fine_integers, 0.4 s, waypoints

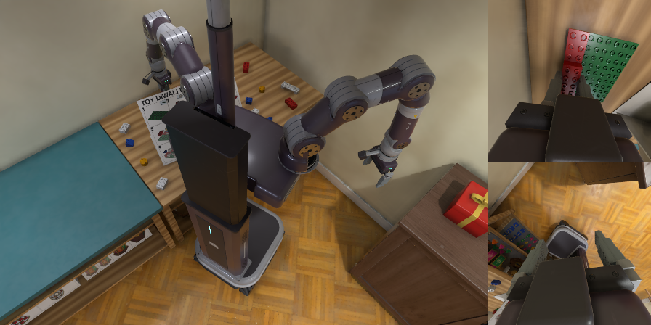R 285 -432 133, 0 0 -100, -67 -74 0, 94. L 252 601 44, 0 0 -100, -27 -96 0, 30. Base. Camera -508 -346 1148, 47 29 -83, 54 -84 0
28539,-43209,13261,-29244,11348,-1,9400,25194,60106,4424,-31107,4316,-31,3047,0,0,0

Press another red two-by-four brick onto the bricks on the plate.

28647,-42906,13422,-29282,11359,-5,9400,25042,60194,4405,-31125,4318,-9,4447,-8,10,2
